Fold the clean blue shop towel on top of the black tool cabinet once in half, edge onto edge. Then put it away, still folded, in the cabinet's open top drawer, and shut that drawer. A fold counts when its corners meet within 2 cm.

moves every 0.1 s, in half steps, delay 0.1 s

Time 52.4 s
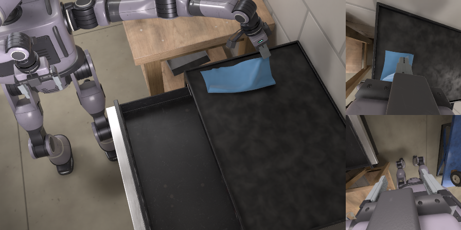C560 R383763428501600500404501473094e312720420 L567782471543590490522478405001e483756510

hold
hold
hold
L504508519490504500500
L506518536480508499500
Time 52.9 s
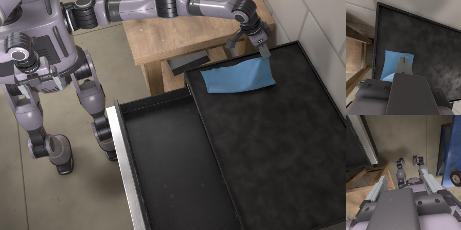C560 R383763428501600500404501473094e312720420 L567782471543590489522478405001e483756510

L505524547474508498500
L502524542472506495500
L500528535474504496500
L496530532474502496500
L497522522482500498500
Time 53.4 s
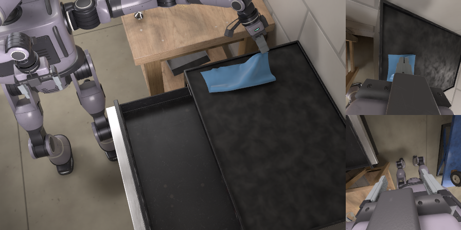C560 R383763428501600500404501473094e312720420 L567789482545582465516454412001e480761533

L497510512490500500500
hold
hold
hold
Re498500500 L494512509496490499500e493510521
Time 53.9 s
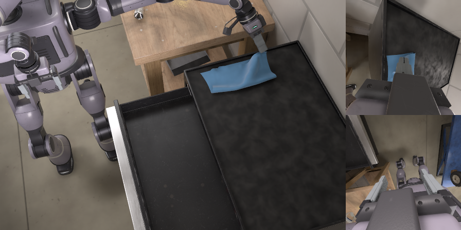C560 R383763428501600500404501473094e312720420 L567791483545581461515450415001e479762536

L488522516492482498500
L485526519490480498500
L486526517492484498500
L486526515492490498500
L488524514492496498512
